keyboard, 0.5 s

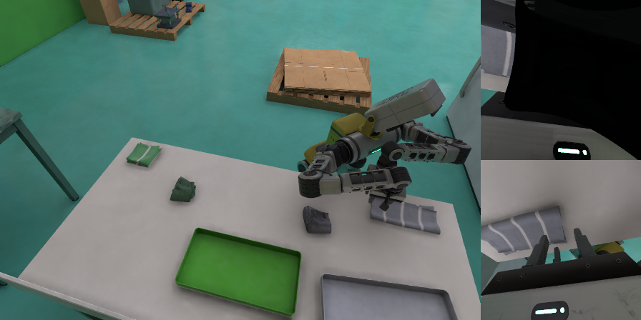R 551 923 616, 10 98 19, -95 3 31, 50. L 559 937 671, -3 98 -21, -95 3 30, 50. Base. Camera 1822, 0 74 68, 100 0 0

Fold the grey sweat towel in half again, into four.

R> a9 f75 s5 q1 l1 L> d14 f61 w26 q1
